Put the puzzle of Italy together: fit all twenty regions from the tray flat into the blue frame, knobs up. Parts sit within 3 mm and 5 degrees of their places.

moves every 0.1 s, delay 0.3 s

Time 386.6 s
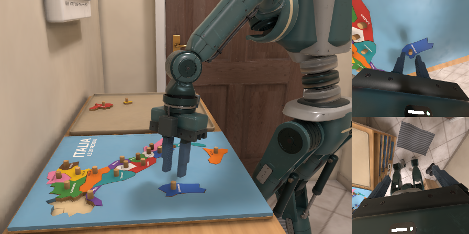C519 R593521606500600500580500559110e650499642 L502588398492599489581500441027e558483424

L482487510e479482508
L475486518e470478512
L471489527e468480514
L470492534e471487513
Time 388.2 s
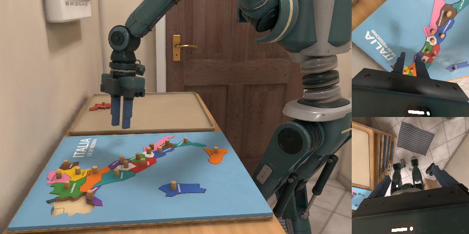C519 R593520606500600500580500559110e650499642 L465578447492599489581500441027e525475440

L481500544499498501500e478516511
L482501544498496501500
L483502544498495501500
L483502543498496502500
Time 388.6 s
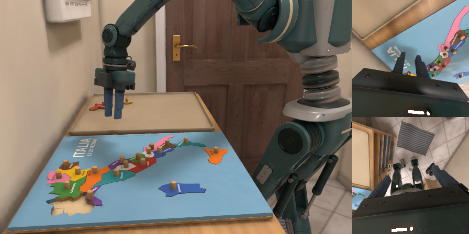C519 R593520606500600500580500559110e650499642 L456578466491599488582500443027e516480445

L484502543498496502500
L485502543498496502500
L485502544498496501500
L485502546498496501500
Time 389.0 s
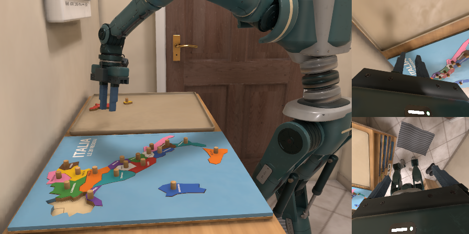C519 R593520606500600500580500559110e650499642 L449579484490598484585500448027e506491450

L486502546498495501500e483561528
L486503546498496502500
L486502547498496502500
L488504545498496501500
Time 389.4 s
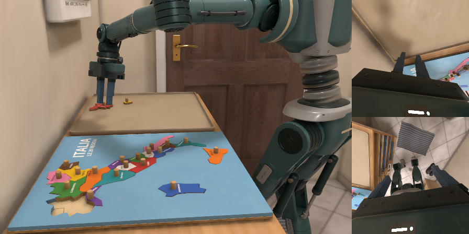C519 R593521606500600500580500559110e650499642 L443580503491598480589499454027e498515458

L489504546498497501500
L489504546498497502500
L489504546
L488505545
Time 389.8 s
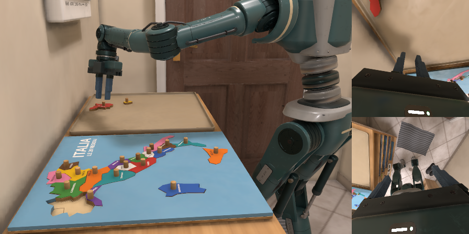C519 R593520606500600500580500559110e650499642 L437581522491597477591499459027e493530478

L488507543
L489508539
L492509531
L493508522
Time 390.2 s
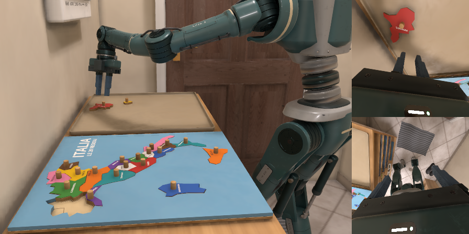C519 R593521606500600500580500559110e650499642 L432583541490597476592500461027e491533501

L495508512
L497507504
L499506500
L500504500500500500500
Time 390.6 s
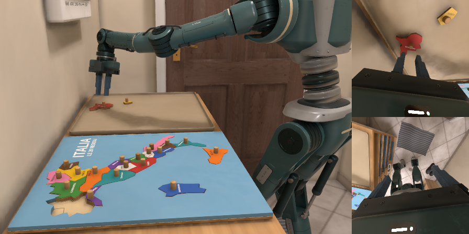C519 R593521606500600500580500559110e650499642 L430587551490596476592500461027e493531516

hold
L500501501
hold
hold
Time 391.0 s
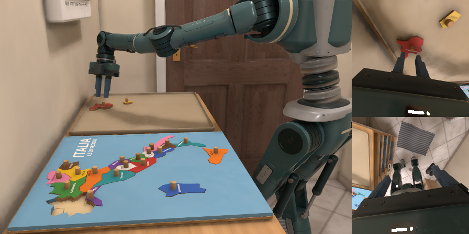C519 R593521606500600500580500559110e650499642 L430588551490596476592500461027e493531516

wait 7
L500501500
L501502501500499500500
L502503502500498500500
L502504502500498500500
L502504501500498500500
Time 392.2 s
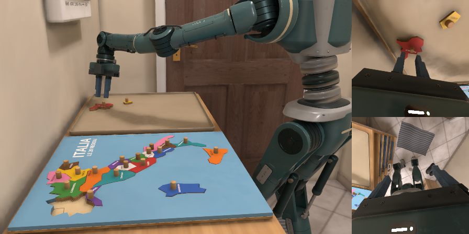C519 R593521606500600500580500559110e650499642 L430589551490596476592500461027e493532517

L501505501500497500500
L501505501500497500500
L501505501500498500500
L501505501
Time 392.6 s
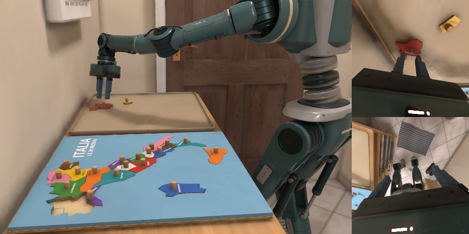C519 R593520606500600500580500559110e650499642 L430591552491596475594500465027e494532518

L500506500
L500506500
L500505500
L500505500
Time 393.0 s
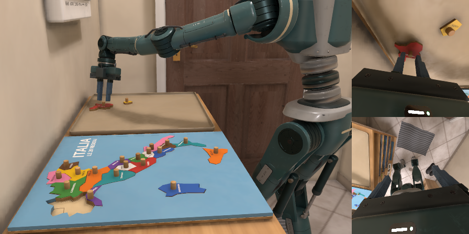C519 R593521606500600500580500559110e650499642 L431593552491596475594500466027e494532519

L500505500
L500504500
hold
hold
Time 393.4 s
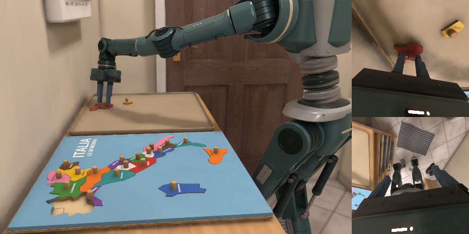C519 R593521606500600500580500559110e650499642 L431595552491596475594500466027e495533520

L500500501500500500473
hold
L500500500
hold
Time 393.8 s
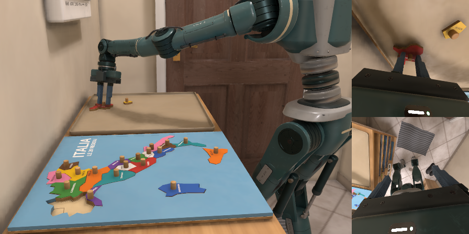C519 R593521606500600500580500559110e650499642 L431596552491596475594500466022e495533521

hold
hold
hold
hold
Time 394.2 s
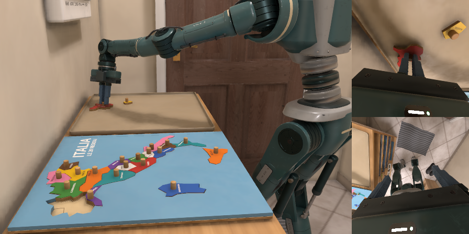C519 R593521606500600500580500559110e650499642 L431596552491596475594500466011e495533520

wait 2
L500492500
L500483499
L501474493
L503471484
L505474472
L506479462
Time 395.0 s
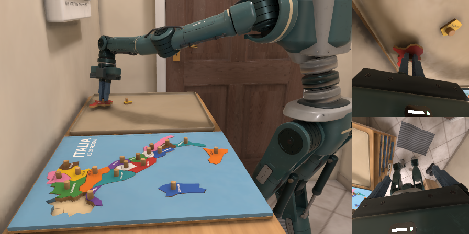C519 R593521606500600500580500559110e650499642 L431589552491596475594500466011e493532516

L506485456500503499500
L506488455500507499500
L507491454500509499500
L507493454500510499500
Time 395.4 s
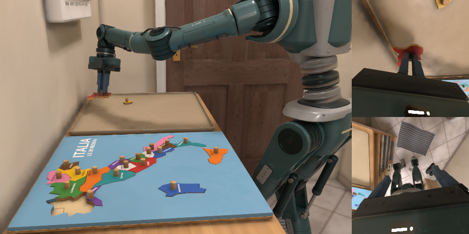C519 R593521606500600499580500559110e650499642 L433580537490596475594500465011e491532496

L505496454500510499500
L504498454500511500500
L505497454500511500500
L506496454500511500500
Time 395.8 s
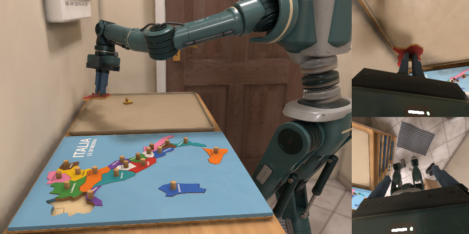C519 R593520606500600499580500559110e650499642 L436577518488597477588500452011e493527474

L506497455500510499500
L507498455500510499500
L507499455500511500500
L507498454500511500500
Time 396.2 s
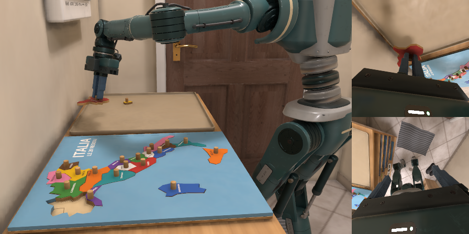C519 R593521606500600499580500559110e650499642 L438576498484596479579500438011e499511456

L507500453500510500500
L507501453500510500500
L507501454500511500500
L507501453500511500500
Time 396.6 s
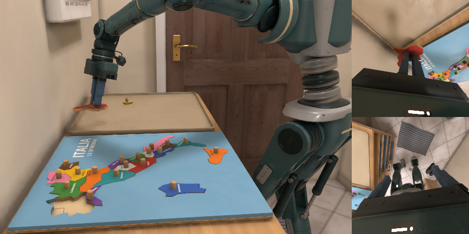C519 R593521606500600500580500559110e650499642 L441576479481596482568500427011e507491449

L506502454500511500500
L505503454500511500500
L504502454500511499500
L505501455499510500500
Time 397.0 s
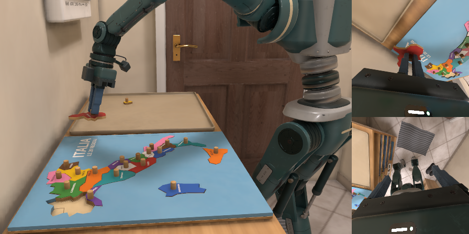C519 R593521606500600500580500559110e650499642 L445576460478596485556500417011e515482444

L506502454499510500500
L507503455500511500500
L506504454500511500500
L506505455499511500500
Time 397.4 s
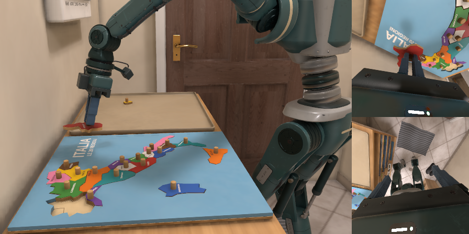C519 R593521606500600500580500559110e650499642 L447577440476596489542500409011e521481440

L506505455499511500500
L507505455500511500500e513521484
L507506455500509500500e511524486
L507508456499506500500
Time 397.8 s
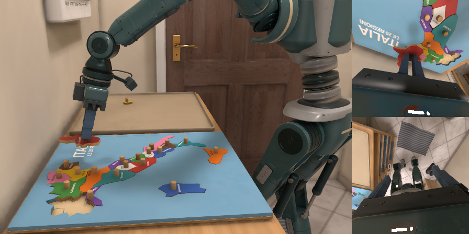C519 R593521606500600499580500559110e650499642 L449579423475596492529499404011e525484435

L506509459499503500500
L506508463
L504509471
L503508479
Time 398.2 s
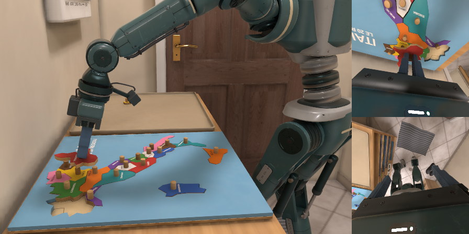C519 R593521606500600500580500559110e650499642 L453583403474596495518500402011e530496429

L501505489
hold
hold
hold
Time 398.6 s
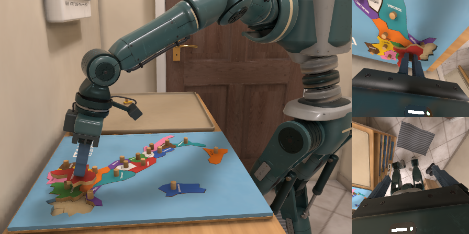C519 R593520606500600500580500559110e650499642 L454586393474596495518500402011e529502429

L500500500500501500500 B496502500
B486508500
B476513500
B473515500
B481511500
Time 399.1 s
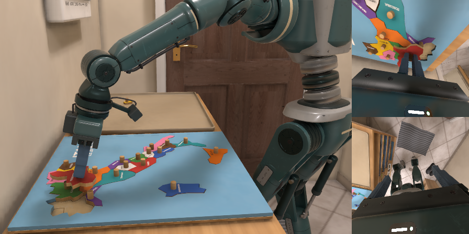C519 R593521605500600499580500559110e651499640 L454586392474596494517499402011e529503427

hold
hold
hold
hold
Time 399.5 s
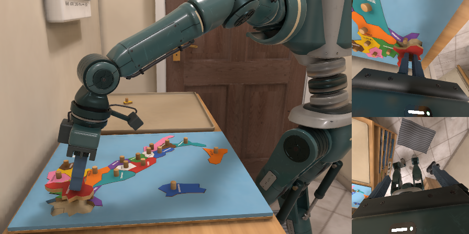C519 R595520593500600500580500559110e652499630 L456586381474596495517500402011e530503417

hold
hold
hold
hold
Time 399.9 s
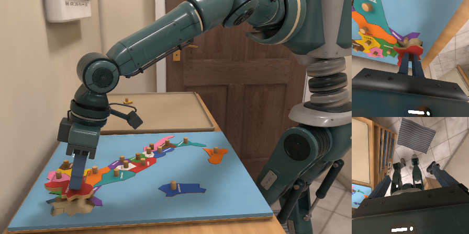C519 R595520594500600500580500559110e651499631 L455586382474596495517499402011e530503418

hold
hold
hold
hold
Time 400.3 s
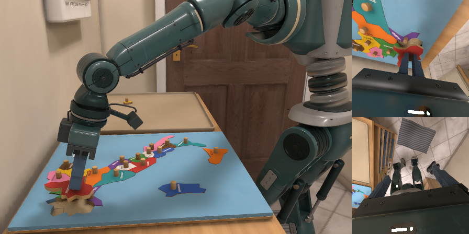C519 R595521595500600500580500559110e652499631 L455586382474596495517499402011e530503418

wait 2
L500501500
L500502500
L499504500
L500504500
L500505500
L500505500
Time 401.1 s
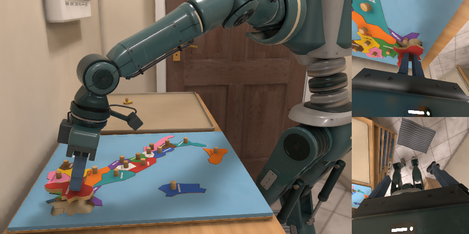C519 R595521594500600500580500559110e652499631 L455587382474596495517499402011e530503418

L500506500
L500506500
L500505500
L500504500
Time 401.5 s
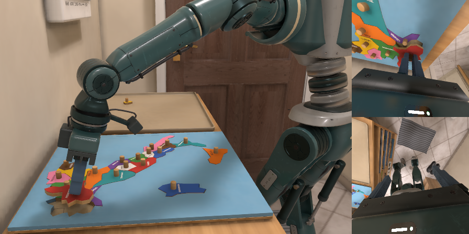C519 R595521594500600500580500559110e652499631 L455589382474596495517499402011e529505418

L501503499
L500502499
L500502500
L499502500
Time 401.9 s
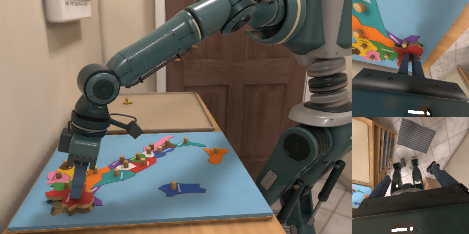C519 R595521594500600500580500559110e652499631 L455591382474596495517499402011e529506418

L500502500
L500502500
hold
hold
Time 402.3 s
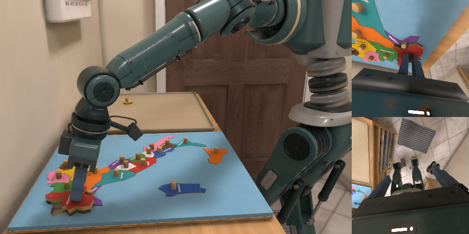C519 R595521594500600500580500559110e652499631 L455592382474596495517499402011e528507419

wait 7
L500501500
hold
hold
L500501500
hold
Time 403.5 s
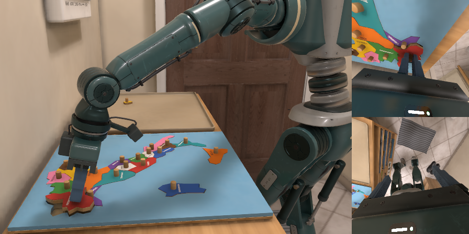C519 R595521594500600500580500559110e652499631 L455592382474596495517499402011e528507419

L500502500
hold
L499501500
L499501500
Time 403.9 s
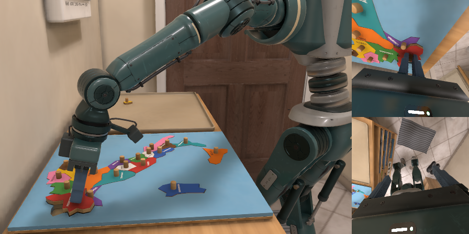C519 R595521594500600500580500559110e652499631 L455593382474596495517499402011e528507419

L500502500
L500502500
L500502500
hold
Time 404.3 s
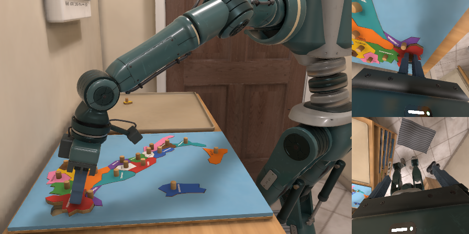C519 R595521594500600500580500559110e652499631 L455593382474596495517499402011e528508419

L501501500
L501502500
hold
L500501500
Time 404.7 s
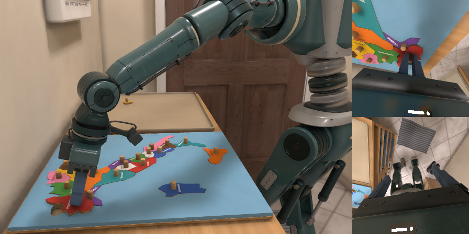C519 R595521594500600500580500559110e652499631 L455594382474596495517499402011e528508419

L500501500
L500502500
hold
L500500500
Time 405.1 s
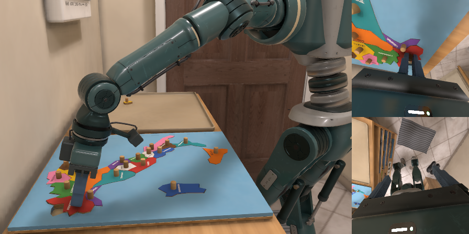C519 R595521594500600500580500559110e652499631 L455595382474596495517499402011e528509419

hold
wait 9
L500500500500500500515
L500500500500500500508
hold
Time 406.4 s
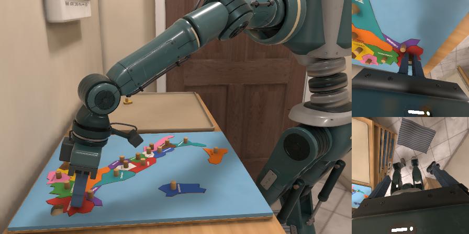C519 R595521594500600500580500559110e652499631 L455595382474596495517499402011e528509419

hold
hold
L500499500
L500497500
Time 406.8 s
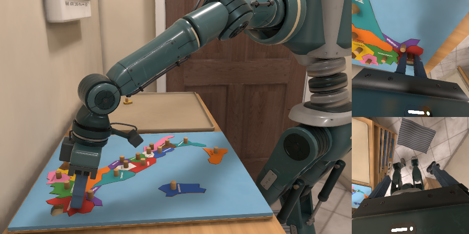C519 R595521594500600500580500559110e652499631 L455595382474596495517499402019e528509419

L500493500
L500489501500500500504
L500487501
L500487501500500500505
L500488500
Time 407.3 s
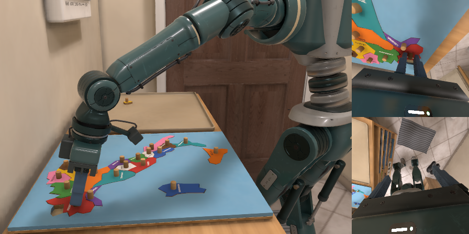C519 R595521594500600500580500559110e652499631 L455592382474596495517499402023e528507419

L500492500
L500495500
hold
hold
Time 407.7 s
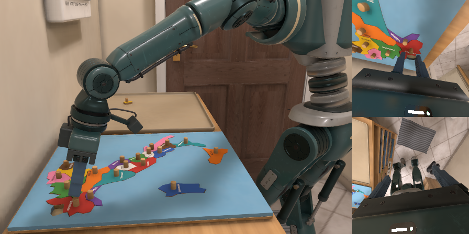C519 R595521594500600500580500559110e652499631 L455587382474596495517499402028e529503418

hold
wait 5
L502495505
L504489511
L507486521
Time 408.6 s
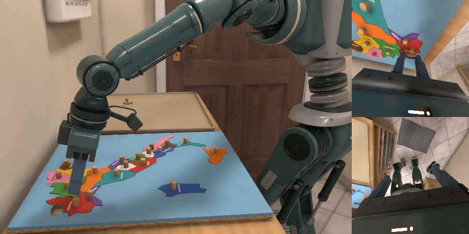C519 R595521594500600500580500559110e652499631 L455587382474596495517499402028e529503418

L507487531
L505490541
L503492547
L502495549501503499500
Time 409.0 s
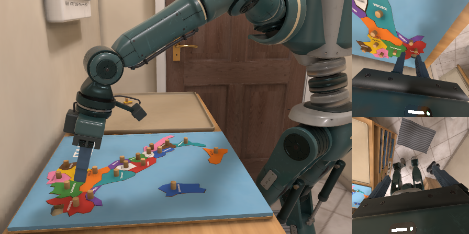C519 R595521594500600500580500559110e651499631 L458582390474596494517499402028e533493418

L502496548501506498500e498484507
L501497548501511496500e496490506
L500497549501514495500e493493506
L500498548501515495500e491496507
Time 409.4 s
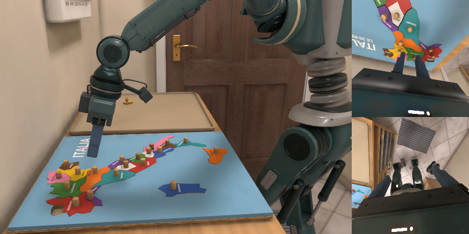C519 R595521595500600500580500559110e651499631 L459579410475597496513499401028e533483421

L500499548500515495500e489499507
L500499548500515495500
L499499549500515495500
L499500549499516495500
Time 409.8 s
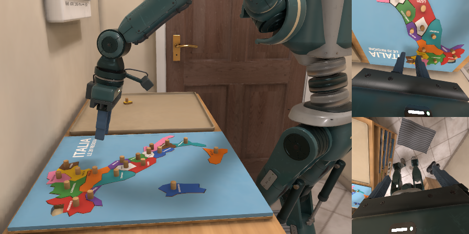C519 R595521594500600500580500559110e652499631 L459578428481598500495499400028e531481423

L499500548499516495500
L499501547499515496500
L499502547499515496500
L499502546498515495500
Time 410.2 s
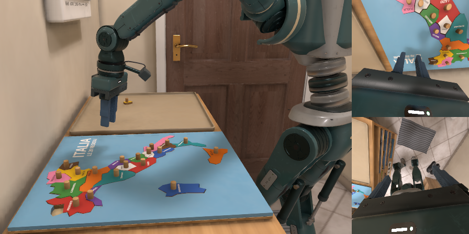C519 R595521595500600500580500559110e652499631 L458578451489599503470499405028e523482428

L499501546498515495500
L499501546498515496500
L498501547498515496500
L497502547497515496500
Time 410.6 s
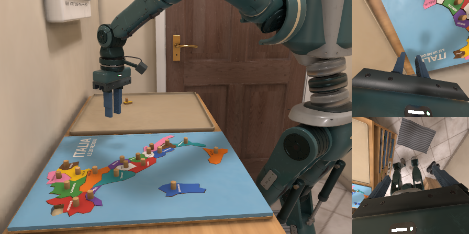C519 R595521594500600500580500559110e652499631 L458578471497600502449500414028e514488432

L497503548497515496500
L498503547497516497500
L498502548496516497500
L498501547496515497500
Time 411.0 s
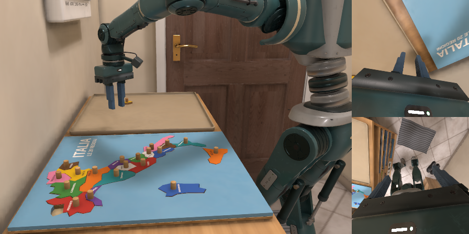C519 R595521594500600500580500559110e652499631 L457579491503600498432500427028e504502440

L498501547496515497500e483536542
L498502546496515498500e486528545
L498502547496515498500
L499504546496515498500
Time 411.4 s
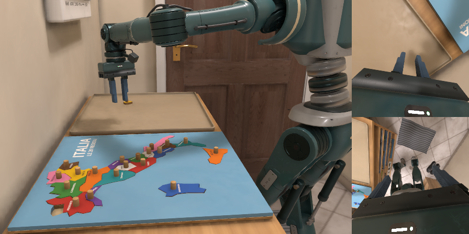C519 R595521594500600500580500559110e652499631 L456580511506599491417500445028e496520455

L498504547496515499500
L497504547496512499500
L497504546497508499500
L497504547499504500500
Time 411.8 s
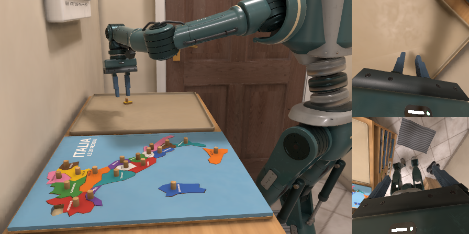C519 R595521594500600500580500559110e652499631 L455581530506598484407500464028e492529477

L497504547
L497506544
L496508538
L497508530
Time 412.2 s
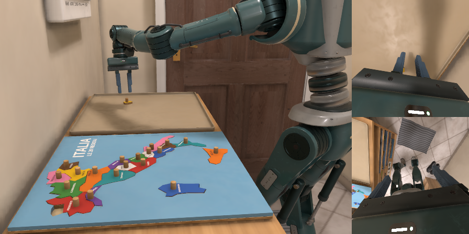C519 R595521594500600500580500559110e652499631 L453582548506598481404501471028e492530494

L498507520
L499507510
L499507504
L499505501
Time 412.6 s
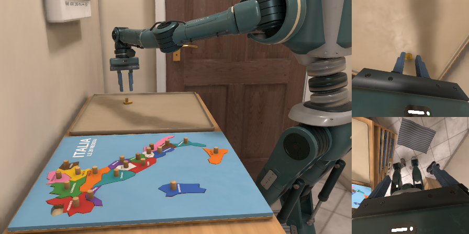C519 R595521595500600500580500559110e652499631 L452586563506598481404500471028e497528517

L500504500
L500502500
hold
hold
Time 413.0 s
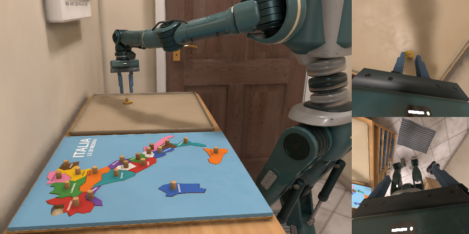C519 R595521594500600500580500559110e652499631 L452588564506598481404500471028e498528519

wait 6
L500501500
L499502500
L500503500
L500504500
L500505500
